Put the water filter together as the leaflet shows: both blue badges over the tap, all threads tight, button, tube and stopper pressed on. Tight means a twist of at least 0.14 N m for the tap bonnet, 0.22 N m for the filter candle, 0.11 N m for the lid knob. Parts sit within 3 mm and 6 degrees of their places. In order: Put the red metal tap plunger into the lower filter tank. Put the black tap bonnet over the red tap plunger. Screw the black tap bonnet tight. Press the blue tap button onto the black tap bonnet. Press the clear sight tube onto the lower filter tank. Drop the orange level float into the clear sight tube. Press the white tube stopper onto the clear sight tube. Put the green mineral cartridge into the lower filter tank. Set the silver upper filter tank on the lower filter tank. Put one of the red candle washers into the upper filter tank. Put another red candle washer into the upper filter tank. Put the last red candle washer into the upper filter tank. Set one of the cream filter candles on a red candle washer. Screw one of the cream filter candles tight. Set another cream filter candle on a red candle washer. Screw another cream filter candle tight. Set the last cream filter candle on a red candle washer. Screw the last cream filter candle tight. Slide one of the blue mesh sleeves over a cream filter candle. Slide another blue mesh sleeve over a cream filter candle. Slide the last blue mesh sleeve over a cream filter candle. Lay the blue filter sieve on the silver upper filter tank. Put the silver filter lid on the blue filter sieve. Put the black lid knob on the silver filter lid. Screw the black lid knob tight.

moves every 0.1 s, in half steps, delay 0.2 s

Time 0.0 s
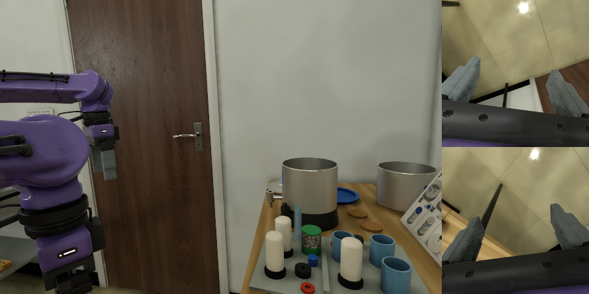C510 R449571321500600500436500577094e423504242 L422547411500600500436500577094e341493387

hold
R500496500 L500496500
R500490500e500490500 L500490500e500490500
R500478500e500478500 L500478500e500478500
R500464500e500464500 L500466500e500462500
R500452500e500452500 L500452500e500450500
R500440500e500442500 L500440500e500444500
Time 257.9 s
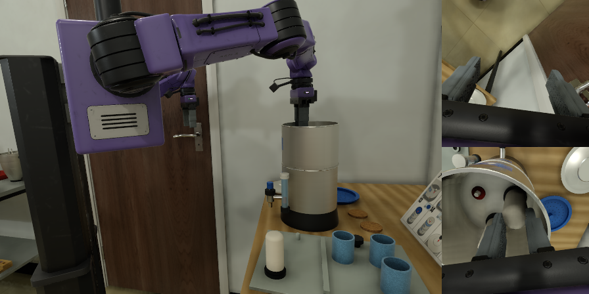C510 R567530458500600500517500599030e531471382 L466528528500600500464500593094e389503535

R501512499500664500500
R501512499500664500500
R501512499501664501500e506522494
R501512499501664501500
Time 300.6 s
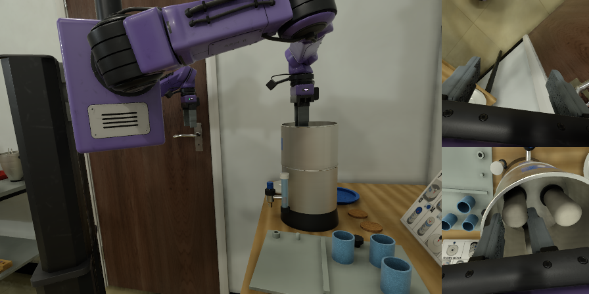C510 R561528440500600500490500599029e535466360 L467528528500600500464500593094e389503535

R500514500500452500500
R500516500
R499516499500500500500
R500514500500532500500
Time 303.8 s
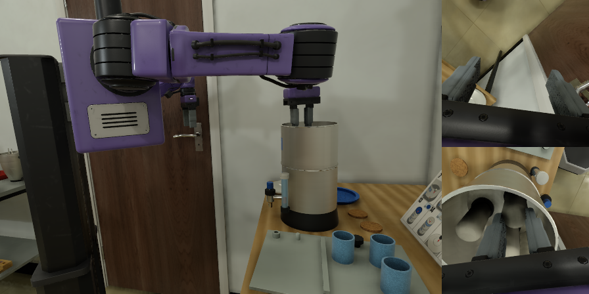C510 R561530440501600500401501513030e537488360 L467528528500600500464500593094e389503535

R499510499499554501513
R497500497
R499486499
R499478499
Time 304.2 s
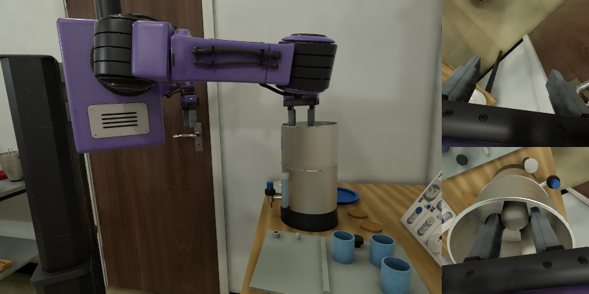C510 R561531440501600499413501550043e536491361 L467528528500600500464500593094e389503535

hold
hold
hold
hold
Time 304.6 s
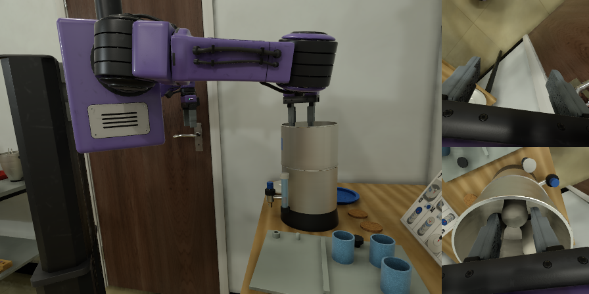C510 R561528439501600500414501551043e537489361 L467528528500600500464500593094e389503535

R503500500501470501494
R503500500501436501500
R501500499501396501500
R500500500500368500500
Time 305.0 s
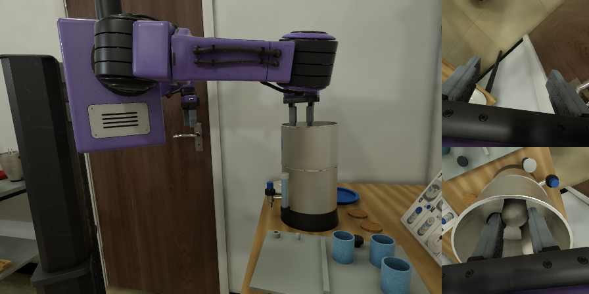C510 R561529440500600500409500541037e537488361 L467528528500600500464500593094e389503535

R500500500500352500500
R500500500500344500500
R500500500500342500500
R500500500500342500500
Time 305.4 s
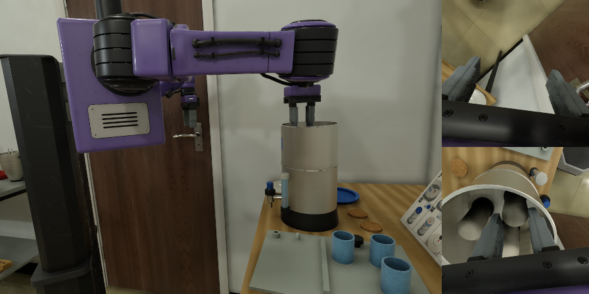C510 R561529440500600500404500472037e537484360 L467528528500600500464500593094e389503535

R500500500500342500500
R500500500500342500500
R500500500500342500500e500480497
R500500500500342500500
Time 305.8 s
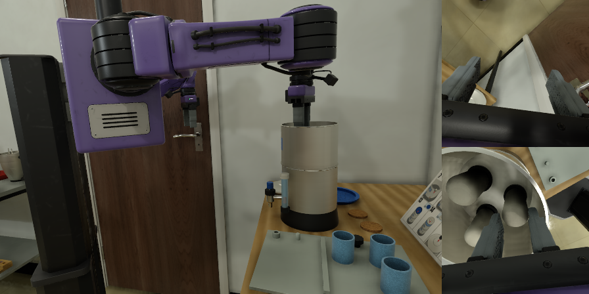C510 R561529440500600500456500410037e537479360 L467528528500600500464500593094e389503535

R500500500500342500500
R500498500500342500500
R500498500500340500500
R499500499500340500500
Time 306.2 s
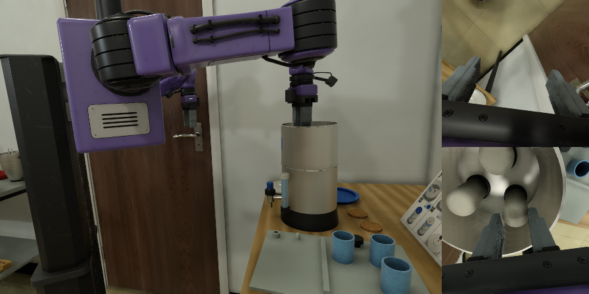C510 R561529440500600500536500407037e537476360 L467528528500600500464500593094e389503535

R500500500501340501500
R499500499500342500500
R501500499500342500500
R500500500500342500500e497486500
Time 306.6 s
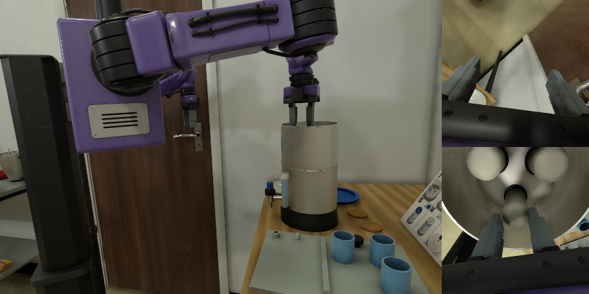C510 R561529440500600500593500465037e536472359 L467528528500600500464500593094e389503535

R500500500500342500500
R500500500500342500500
R500498500500342500500
R500498500500340500500
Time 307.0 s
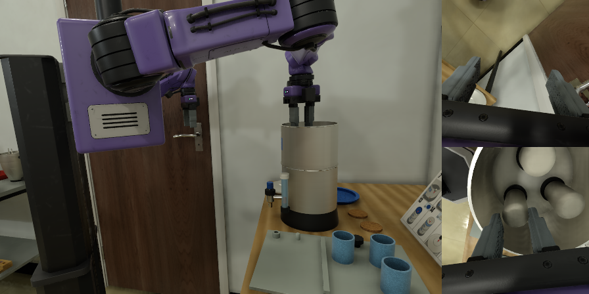C510 R561529440500600500589500545037e536470360 L467528528500600500464500593094e389503535

R499500499499340501500
R500500500500342500492
R500500500499356501500
R501500499500374500500
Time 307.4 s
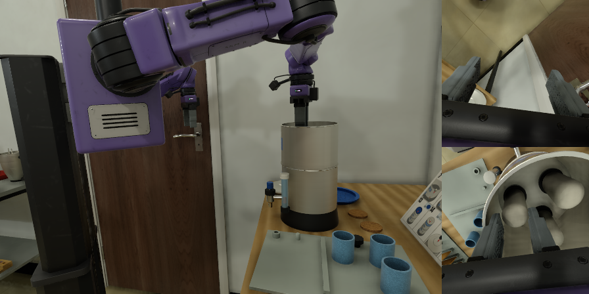C510 R561529440500600500527500596037e535467360 L467528528500600500464500593094e389503535

R501506499500414500500
R501514499500450500500
R500518500
R500516500500498500500
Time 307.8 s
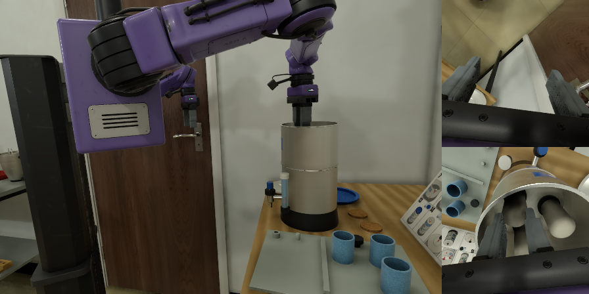C510 R561529440500600500473500596029e535466360 L467528528500600500464500593094e389503535

R500514500500532500500
R500514500500568500500e504516499
R500514500500608503500e506522497
R500514500500636503500e506526497
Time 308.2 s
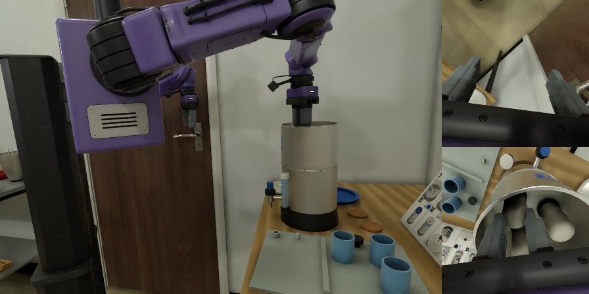C510 R561530440501600500481500598029e535466360 L466528528500600500464500593094e389503535

R499514499501654501500
R500512500501660501500
R500512500500664500500
R500512500501664501500
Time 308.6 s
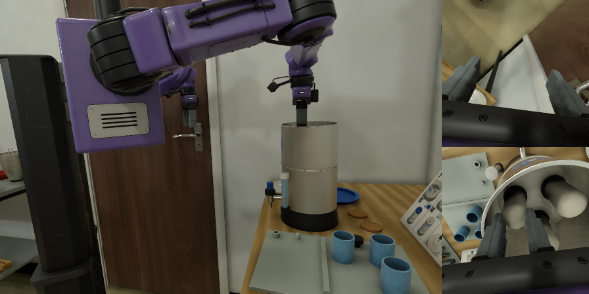C510 R561530439501600500551500586030e536469360 L466528528500600500464500593094e389503535

R500512500501666501500
R500512500501664501500
R500512500500664500500e506530500
R500512500499664501500
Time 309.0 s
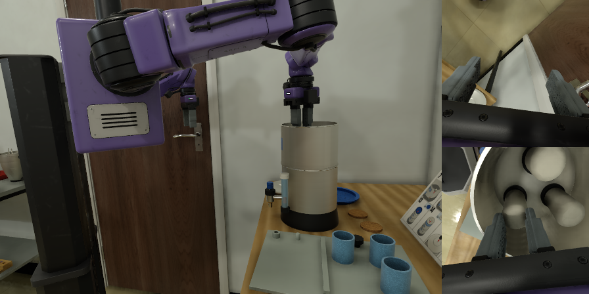C510 R561530439500600500598500519030e536471359 L466528528500600500464500593094e389503535

R500512500499666501500
R500512500501666501500
R500512500501666501500
R500512500501664501500
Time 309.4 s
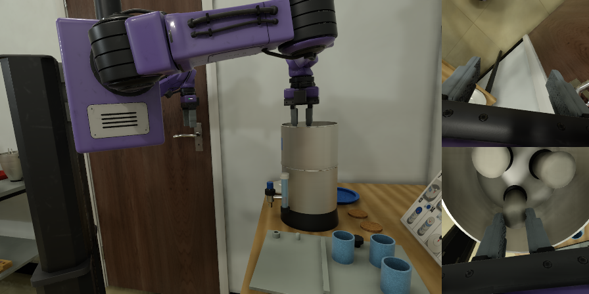C510 R561530439500600500579500439030e536475359 L466528528500600500464500593094e389503535

R500512500501664501500
R500512500500662503500
R500512500500650503500e501534499
R500512500500632503500e501534501
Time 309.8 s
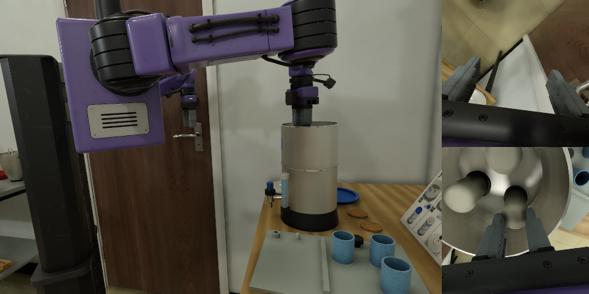C510 R561530439501600500507500400030e537478359 L466528528500600500464500593094e389503535

R500512500500592500500
R500510500500554500504
R500500500
R500488500501510501506
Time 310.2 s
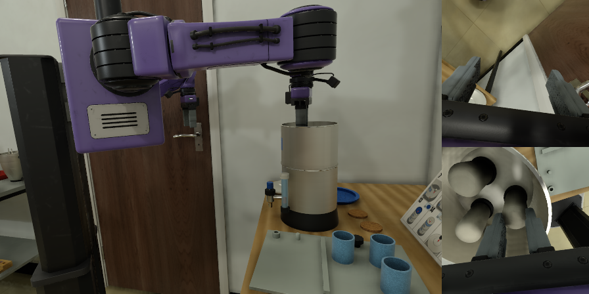C510 R561531439500600500452500412034e537481359 L466528528500600500464500593094e389503535

R500486500
hold
R499492499500500500500
hold
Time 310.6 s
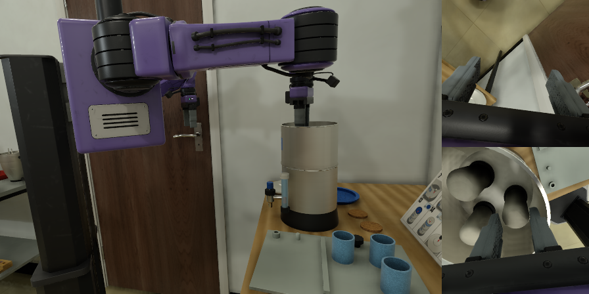C510 R561529439500600500449500414040e537481359 L467528528500600500464500593094e389503535

R500498500
hold
hold
R500500500500470500497
R500500500500436500500
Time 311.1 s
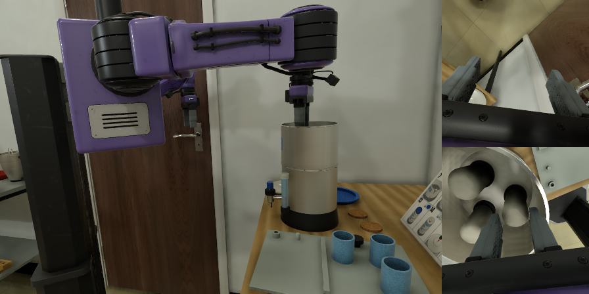C510 R561529439500600500449500414040e537481359 L467528528500600500464500593094e389503535

R500500500500398500500
R500502500500372500500
R500500500500356500500
R500500500500350500500
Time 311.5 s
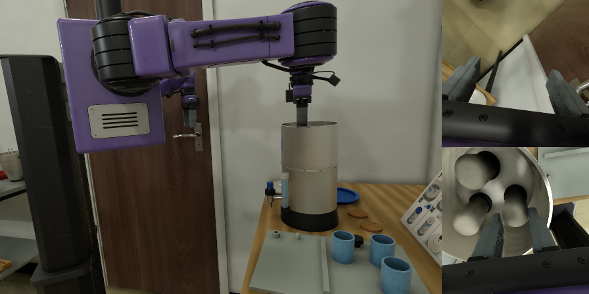C510 R561529440500600500488500401037e537478359 L467528528500600500464500593094e389503535

R500500500500348500500
R500500500500348500508
R500500500500360500500
R500500500500378500500
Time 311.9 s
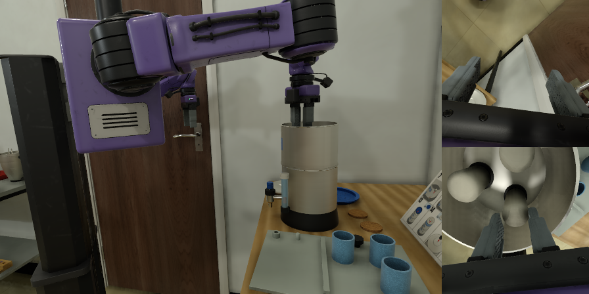C510 R561529440500600500562500421045e536474359 L467528528500600500464500593094e389503535

R500498500500416500500
R500500500500452500500
R500510500
R500520500
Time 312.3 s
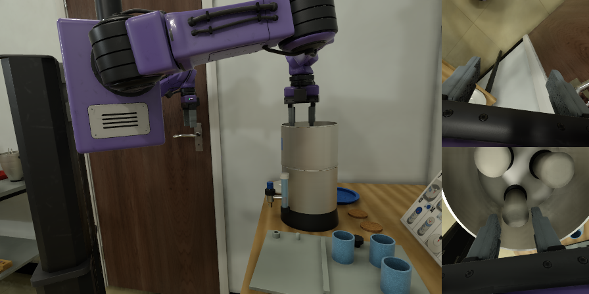C510 R561529440500600500593500464045e536472360 L467528528500600500464500593094e389503535

R500528500
R499528499e503522497
hold
R499510499500500500489
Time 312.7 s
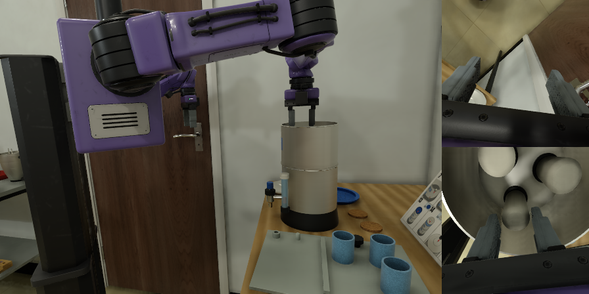C510 R561532440500600500594500467045e536474360 L467528528500600500464500593094e389503535

hold
R500502500
hold
R500504500500500500494
R500508500
R501512499500502500500
